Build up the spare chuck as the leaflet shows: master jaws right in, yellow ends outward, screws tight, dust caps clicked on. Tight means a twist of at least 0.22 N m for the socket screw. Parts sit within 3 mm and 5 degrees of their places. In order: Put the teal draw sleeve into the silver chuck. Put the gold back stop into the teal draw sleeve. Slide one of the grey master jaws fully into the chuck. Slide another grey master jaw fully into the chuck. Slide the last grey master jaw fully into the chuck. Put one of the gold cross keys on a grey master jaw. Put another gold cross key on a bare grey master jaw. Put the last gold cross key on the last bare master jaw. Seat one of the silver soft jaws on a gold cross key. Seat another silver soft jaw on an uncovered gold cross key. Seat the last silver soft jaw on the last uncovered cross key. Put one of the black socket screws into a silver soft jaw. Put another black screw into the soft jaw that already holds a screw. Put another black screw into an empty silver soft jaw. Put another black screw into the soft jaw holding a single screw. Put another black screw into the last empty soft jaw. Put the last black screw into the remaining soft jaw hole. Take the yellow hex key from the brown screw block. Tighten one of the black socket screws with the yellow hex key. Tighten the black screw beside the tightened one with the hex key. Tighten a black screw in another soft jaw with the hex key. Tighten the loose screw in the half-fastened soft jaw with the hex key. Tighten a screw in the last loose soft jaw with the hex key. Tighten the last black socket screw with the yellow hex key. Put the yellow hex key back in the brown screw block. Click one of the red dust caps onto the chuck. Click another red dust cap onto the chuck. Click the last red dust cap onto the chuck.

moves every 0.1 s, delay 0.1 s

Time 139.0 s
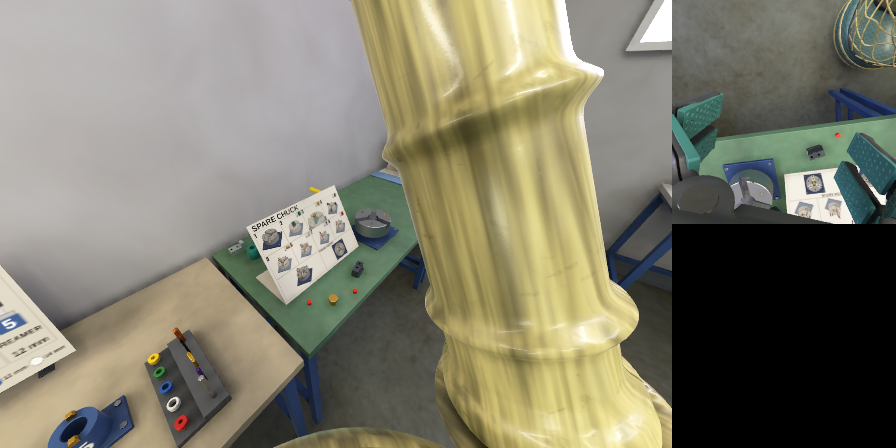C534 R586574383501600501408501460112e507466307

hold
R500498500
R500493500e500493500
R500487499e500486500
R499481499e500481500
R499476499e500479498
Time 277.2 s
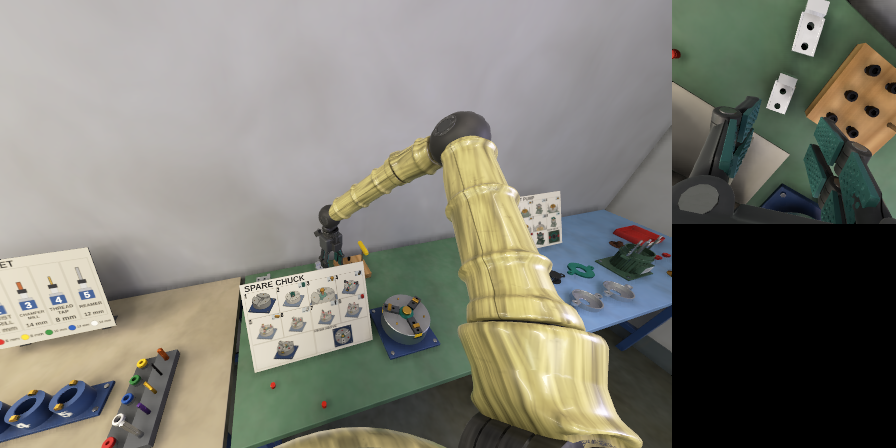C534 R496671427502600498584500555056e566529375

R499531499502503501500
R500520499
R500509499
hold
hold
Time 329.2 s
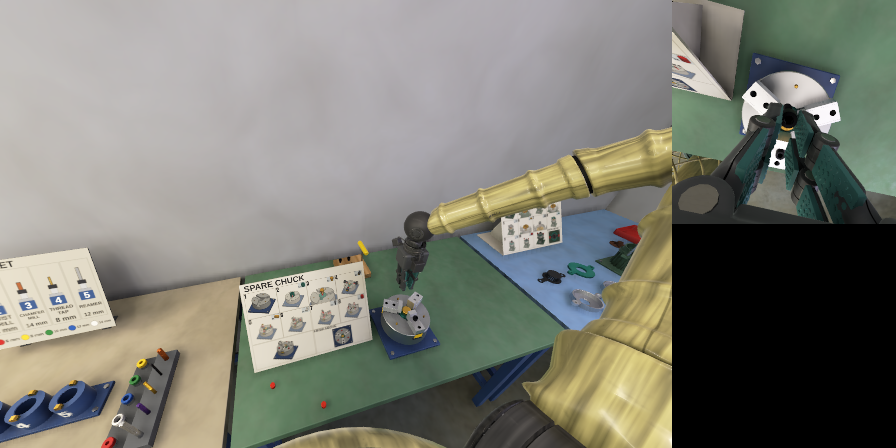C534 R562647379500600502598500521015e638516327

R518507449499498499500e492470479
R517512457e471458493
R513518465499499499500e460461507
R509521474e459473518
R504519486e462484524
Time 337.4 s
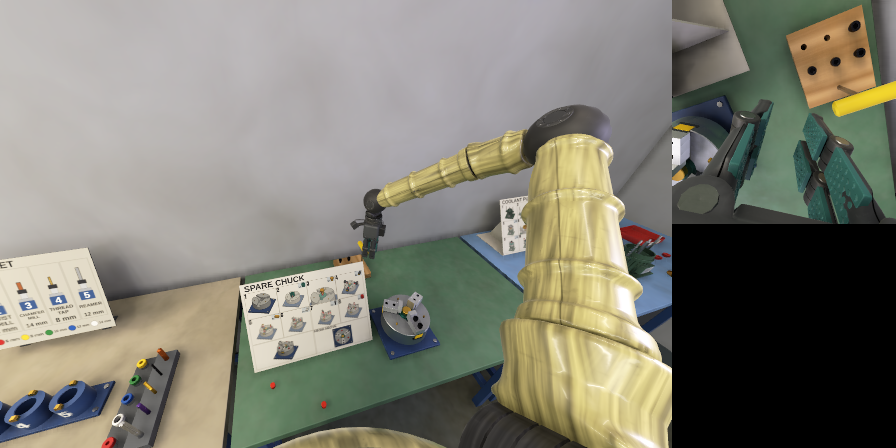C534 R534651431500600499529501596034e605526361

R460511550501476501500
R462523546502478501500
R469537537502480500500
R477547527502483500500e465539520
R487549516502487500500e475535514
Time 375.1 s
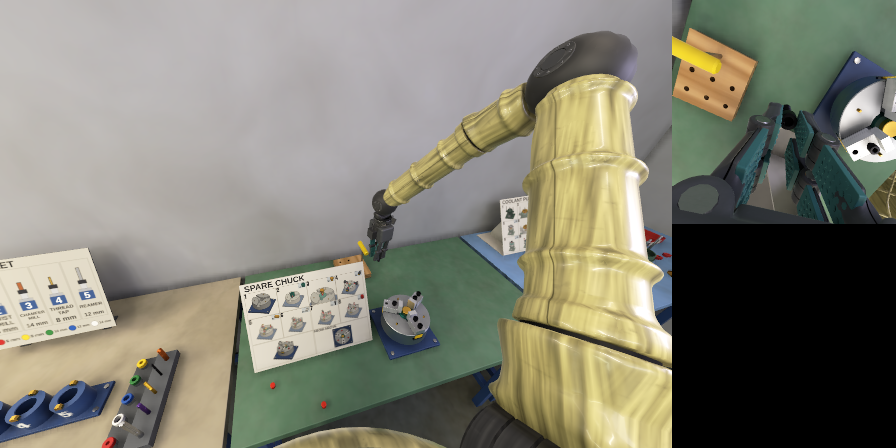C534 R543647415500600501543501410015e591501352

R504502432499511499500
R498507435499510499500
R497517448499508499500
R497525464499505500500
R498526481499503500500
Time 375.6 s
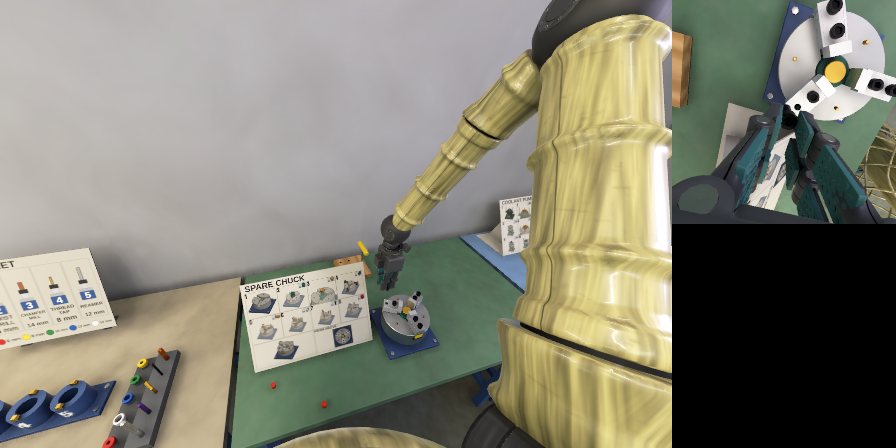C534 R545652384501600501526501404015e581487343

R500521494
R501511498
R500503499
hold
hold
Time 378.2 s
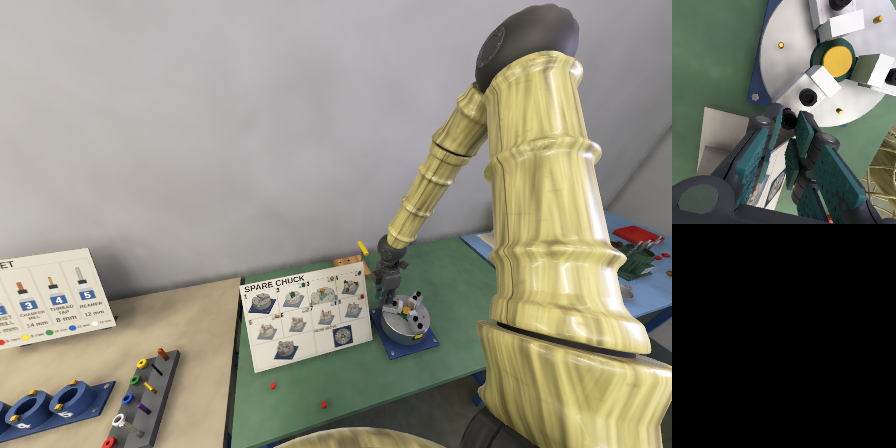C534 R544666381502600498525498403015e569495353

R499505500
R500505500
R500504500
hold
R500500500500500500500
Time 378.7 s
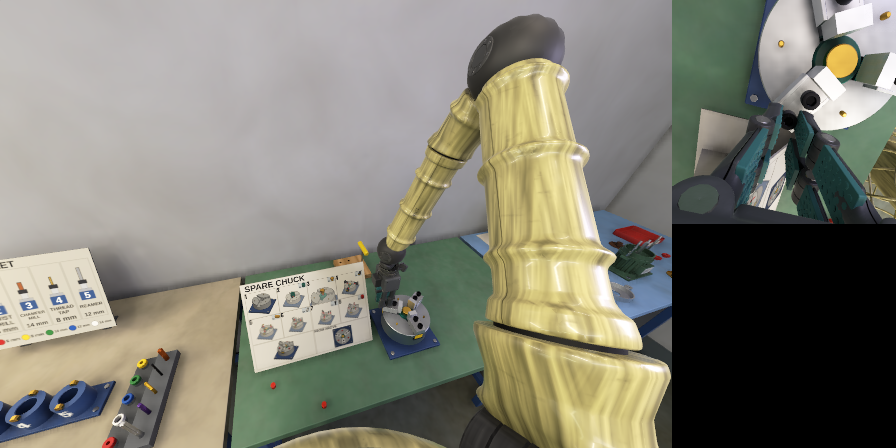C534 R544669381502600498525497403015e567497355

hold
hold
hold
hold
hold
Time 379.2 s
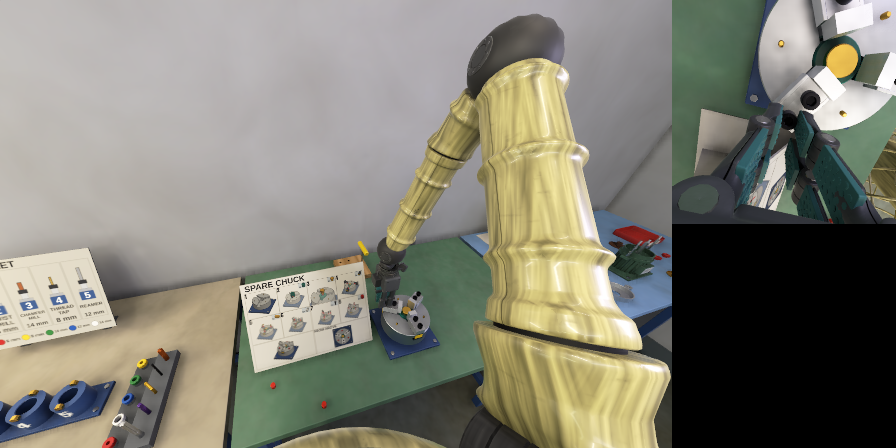C534 R544669381502600498524497403015e567497355

R500500500500500500534
hold
hold
hold
R499497500
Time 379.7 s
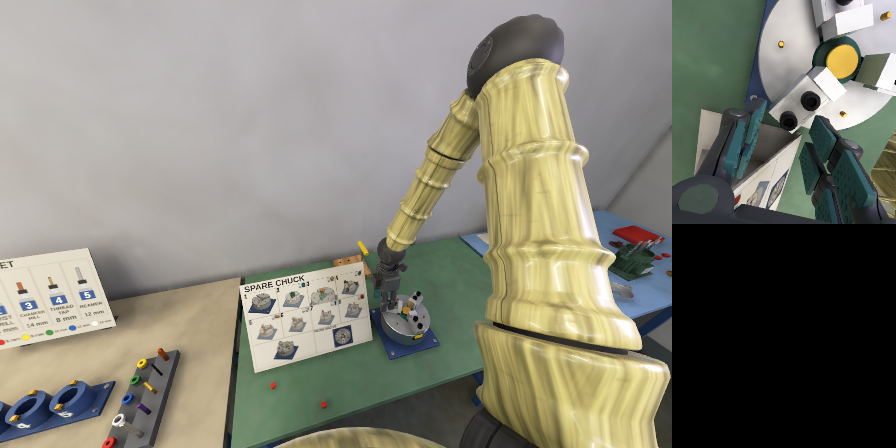C534 R544669381502600498524497403050e567497355

R499488500
R500480499
R500477499
R499479499
R499488500
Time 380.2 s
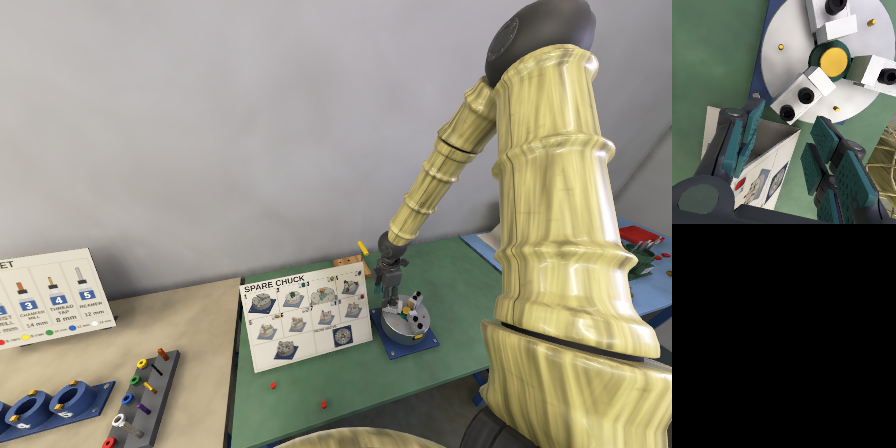C534 R544662381502600498524498403050e572492351

hold
hold
hold
hold
Re510502500
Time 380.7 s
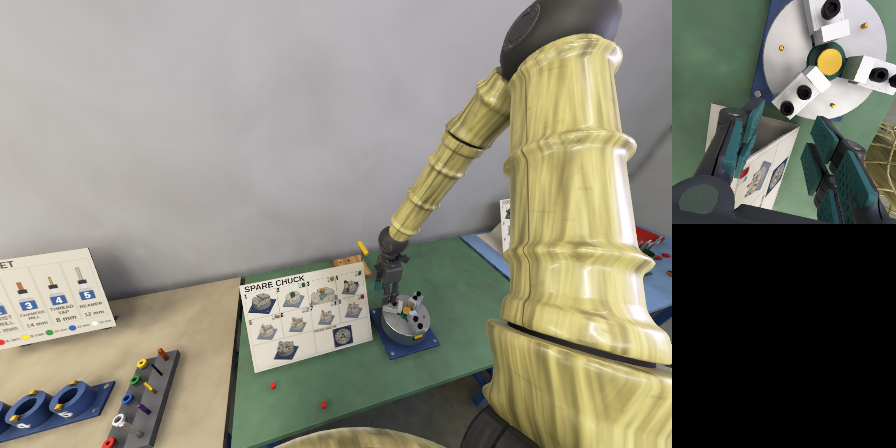C534 R544659381502600498524497403050e574490348

Re521506500
Re527509499
Re529511499
Re531512499
R499499499e532514499
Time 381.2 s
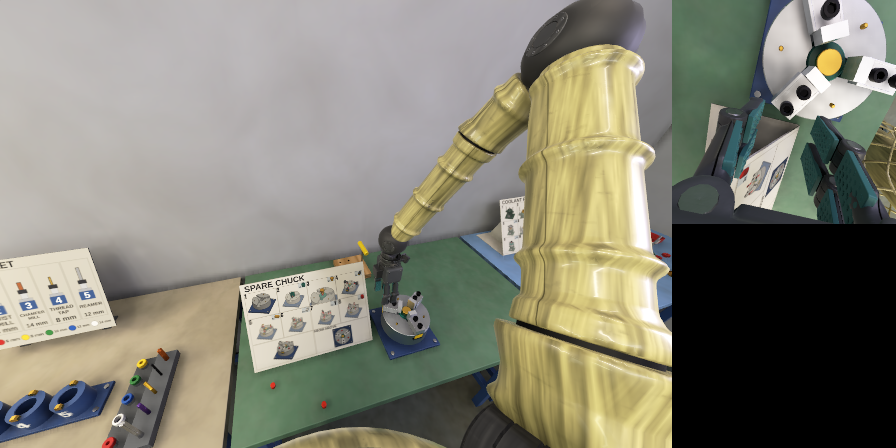C534 R544659381502600498524497403050e585494348

Re533516499
Re534518499
Re535521498
Re535523497
Re535525497
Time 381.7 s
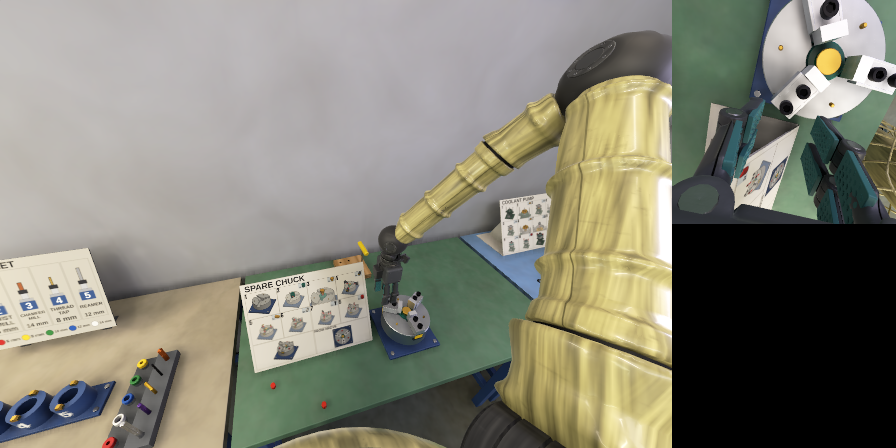C534 R544659381502600498524497403050e603503347

Re534526497
R499500499e533528497
Re532530497
R499500500e531531496
Re529532496
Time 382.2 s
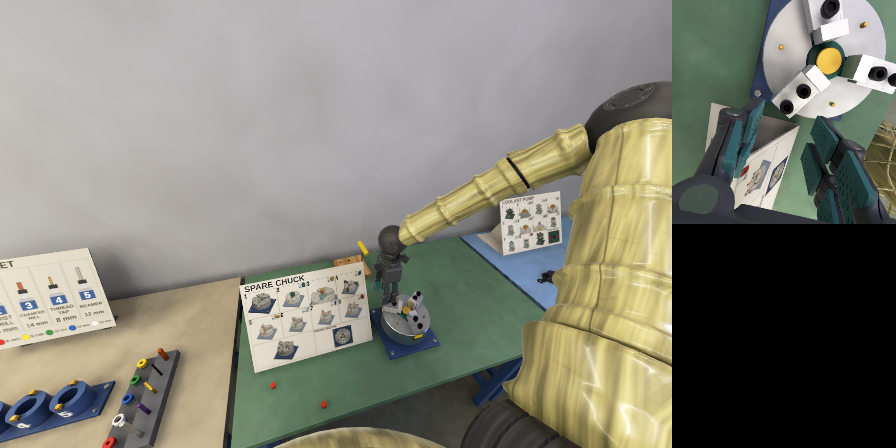C534 R544659380502600498524497403050e621517345

Re528533495
Re526533495
R499500499500499500500e524533495
Re520529495
R500500500
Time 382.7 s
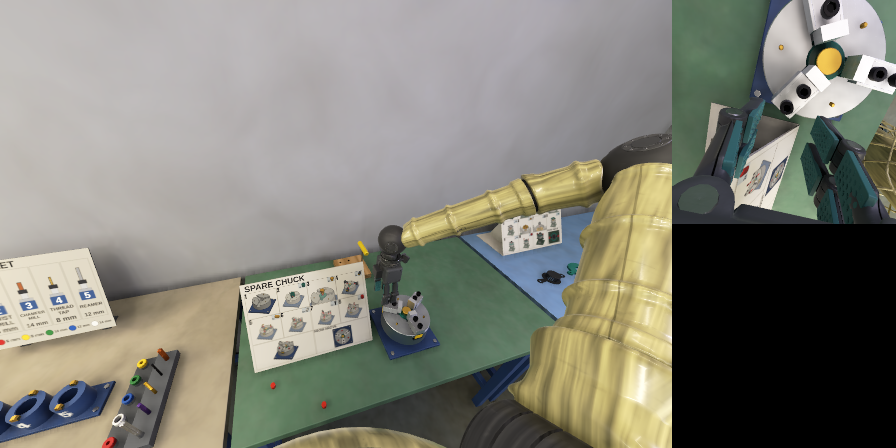C534 R544659381502600498525497403050e636535343

hold
hold
hold
hold
R500496509500497500500
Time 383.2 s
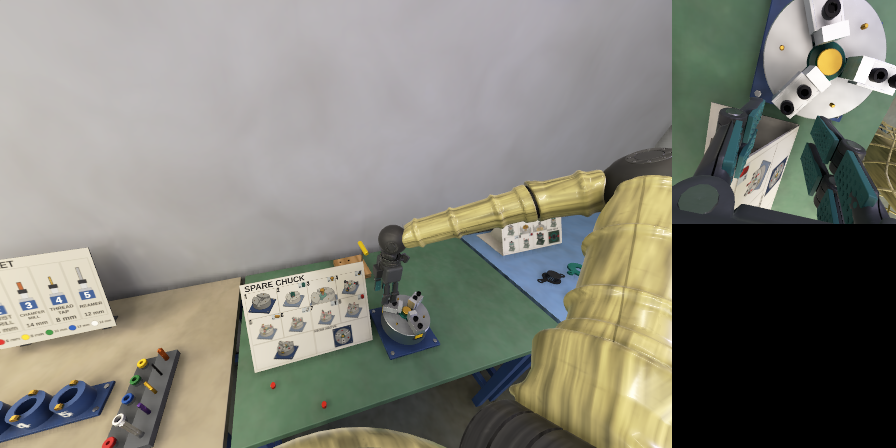C534 R544659381502600498525497403050e638539342

R500491521500492500500
R500486535501484501500
R501483547501477501500
R501481555501469500500
R499481559501464500500
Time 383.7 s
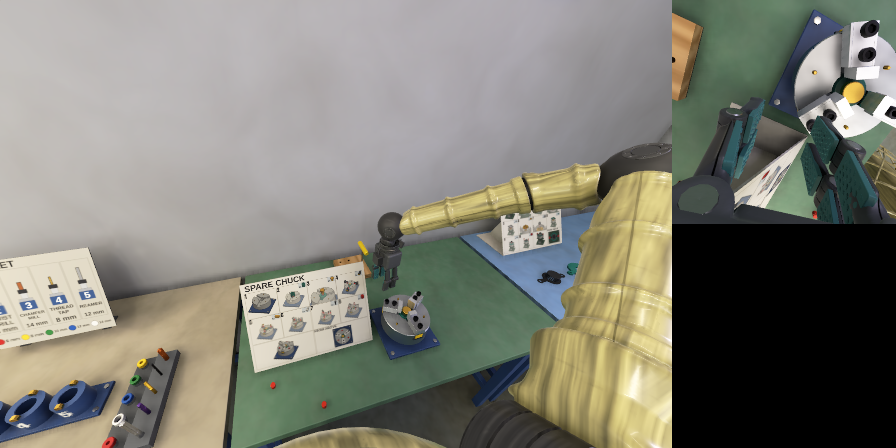C534 R545653395502600499546498411050e635537344

R496483558501461501500
R494486556501460501500
R491489556501460501500
R486493558501460501500
R482499559501461501500
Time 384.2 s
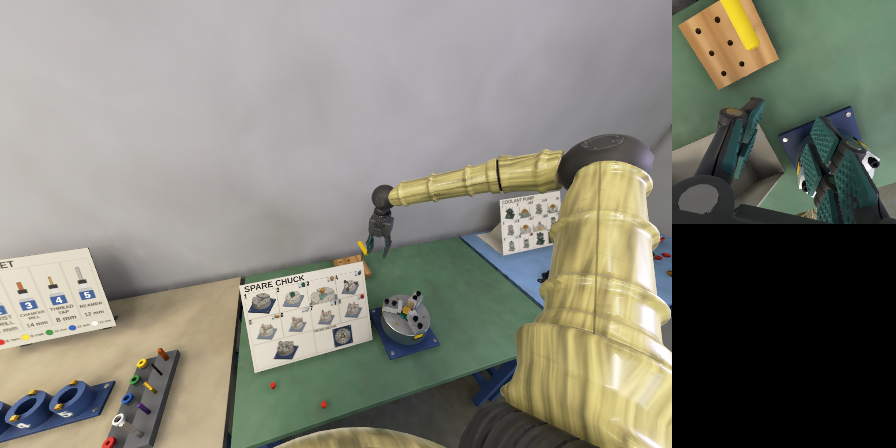C534 R543645423501600500590499456050e623536354

R480506559501463501500
R482516550501469501500
R487526535501477501500
R493529519502486501500
R497524506
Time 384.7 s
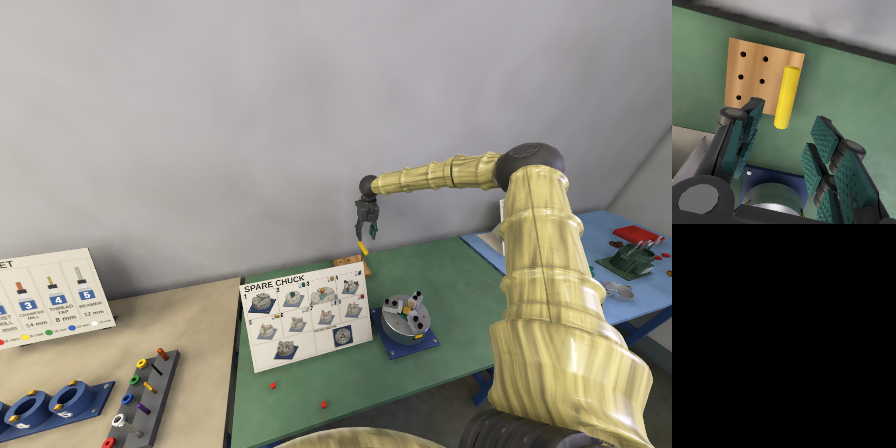C534 R534650453500600499597500523050e604544368

R499514500
R499505498501500500500
hold
hold
hold
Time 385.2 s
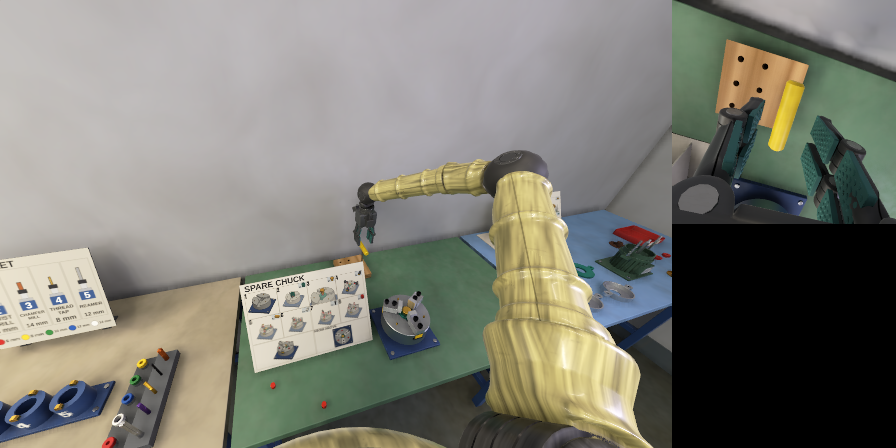C534 R533657455500600500596500529050e601548371

hold
hold
hold
hold
R500509499
R501519499
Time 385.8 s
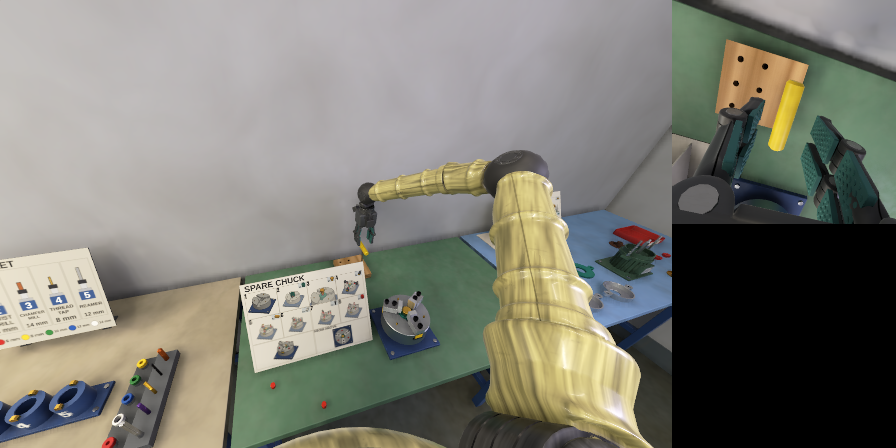C534 R533658455499600500596500528050e602548371

R500526499500501499500
R500526500
R500524499500500500500
R500518500
R500510499
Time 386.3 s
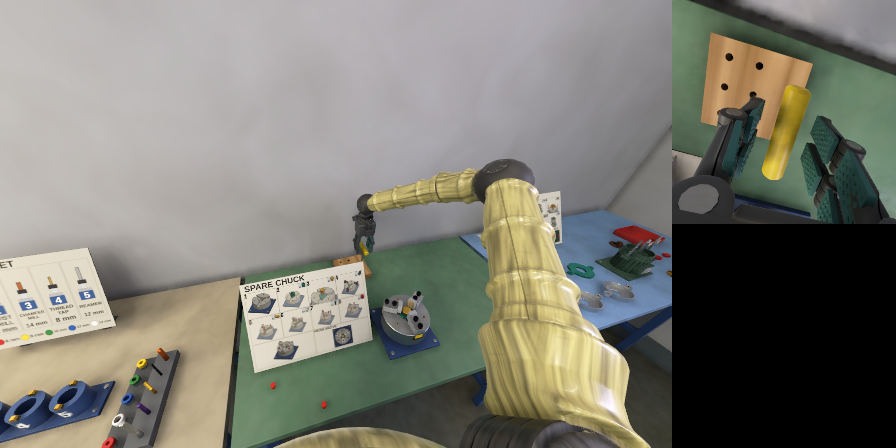C534 R533670455500600500596500528050e599554373

hold
hold
hold
hold
R500500500500500500460
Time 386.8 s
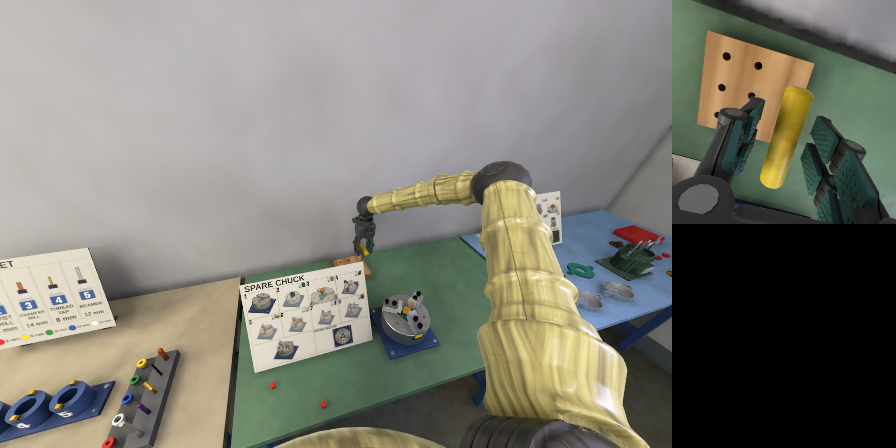C534 R533673455500600500596500528050e598555374

R499500500500500500460
R499499499500500500460
R499499499500500500464
hold
hold
hold
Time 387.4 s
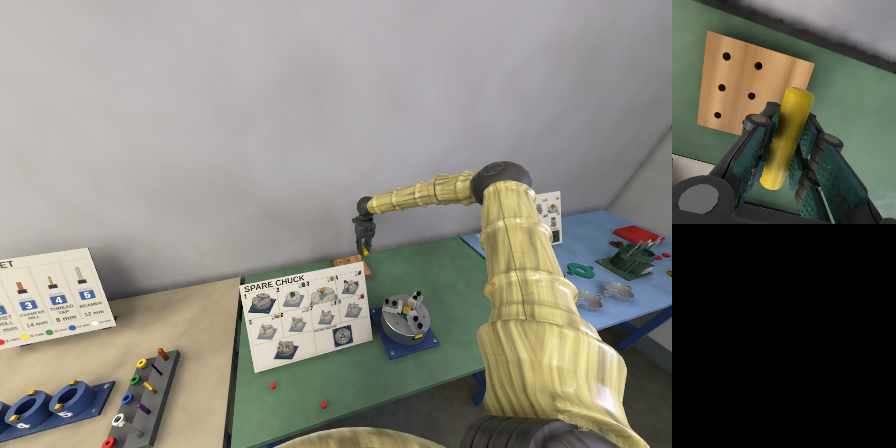C534 R533673455500600500596500528020e598555374

hold
R500496500
R500488500
R499477499500498500500
R499461498500489500500
R500449496500479500500
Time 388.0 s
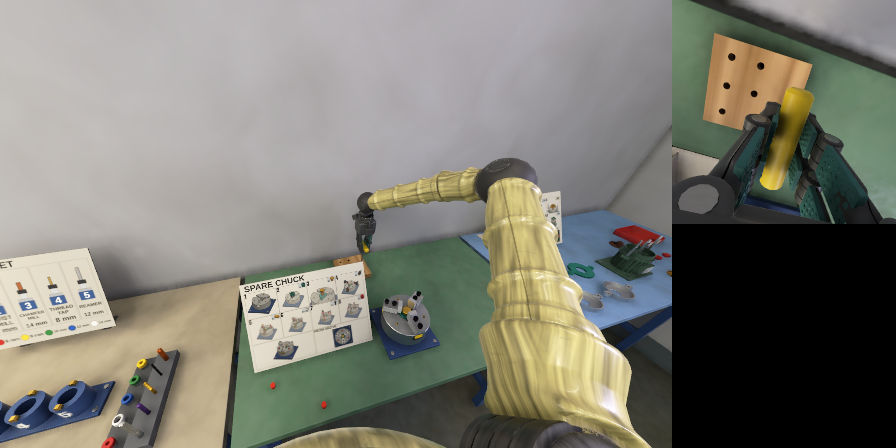C534 R533666455500600500595500531020e599553372

R500446493500468500500
R501451489500459500500
R502458484500456500500
R504464480500455500500
R504469476500455499500
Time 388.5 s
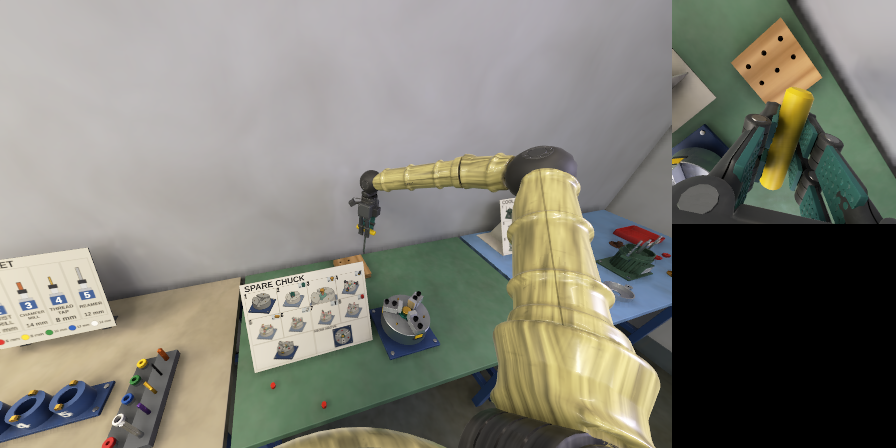C534 R535641449500600501555500583020e610544365

R504473474499455499500
R504479472499455500500
R505484470499455500500
R506487469500455500500
R506490468499456500500
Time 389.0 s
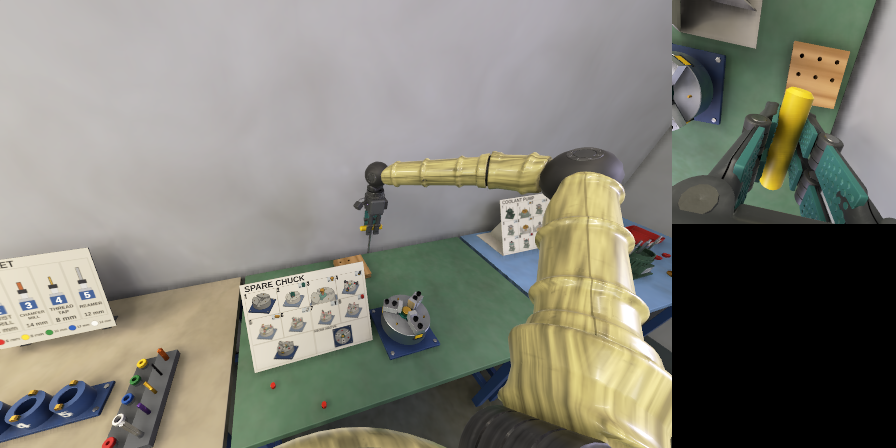C534 R537630437500600501483499599020e623543357

R505493467499456500500
R505495467499455500500
R506497467500455500500
R506499466500455500500
R505499465499456500500
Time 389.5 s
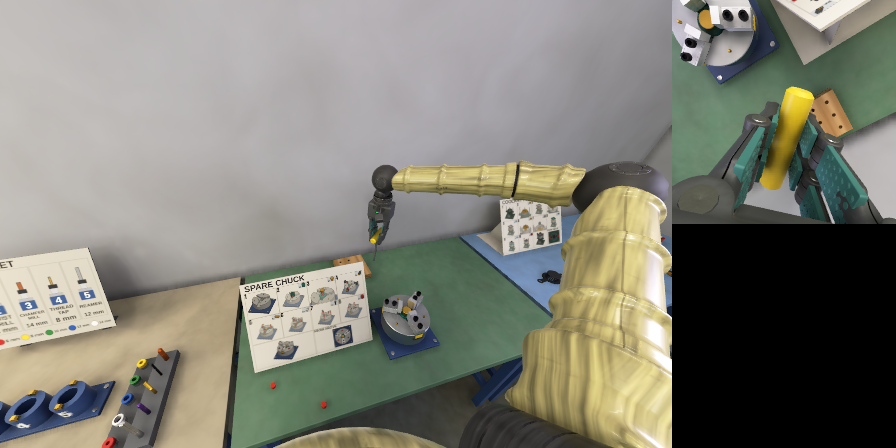C534 R540627420500600501415500553020e635547348

R505500464499456500500
R506501463500456500500
R507502462500456500500
R508504459499456500500
R508507458499457499500
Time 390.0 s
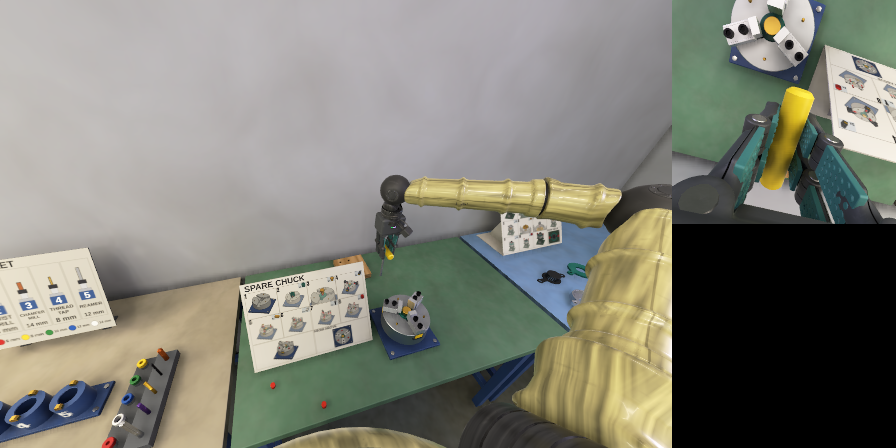C534 R544627400500600501404500473020e646554339

R507511460500462500500
R505515465500469500500
R503518477499480500500
R501517490499490499500
R500511497499496500500
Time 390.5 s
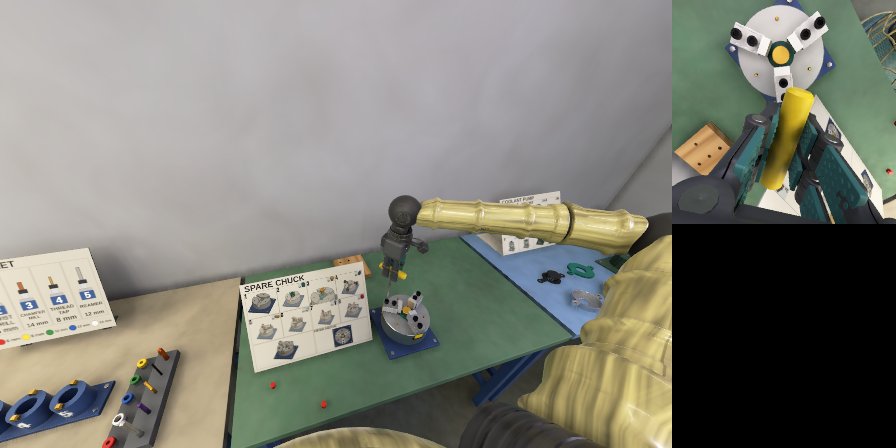C534 R547634382500600501438500422020e655563330

hold
hold
hold
hold
hold
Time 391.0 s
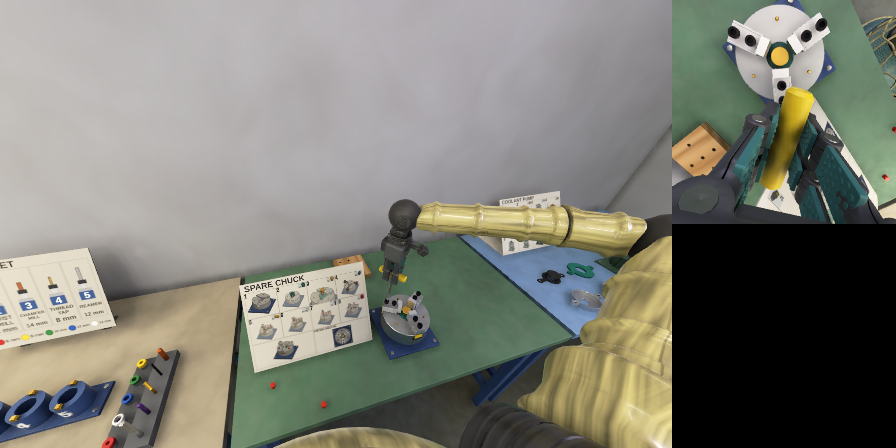C534 R548637381500600500441500420020e655564330

R499499501
R498499501
hold
hold
hold
